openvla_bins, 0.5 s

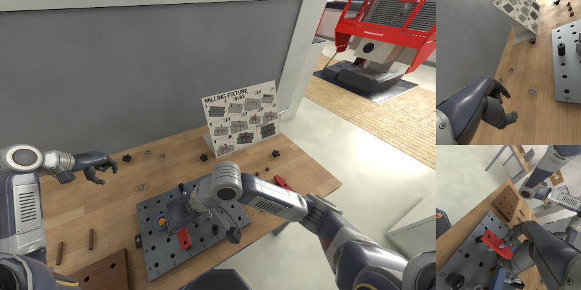R -103 235 479, -13 52 84, -89 31 -33, 41, tips 16 18 124, 24 74 126, 7 75 126, -10 41 62, -22 40 55. L -398 112 577, 0 70 72, -44 65 -63, 20, tips 15 -22 124, 15 -71 126, 6 -43 74, -10 -40 66, -21 -39 59. Base. Head 0 46. Camera 1480, 0 -70 -72

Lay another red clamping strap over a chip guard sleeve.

211 122 141 126 129 127 109 128 128 128 128 128 128 128 128 128 128 128 130 129 128 130 128 128 128 128 128 128 54 128 128 128 128 128 128 128 128 128 128 128 128 128 128 128 128 128 128 128 128
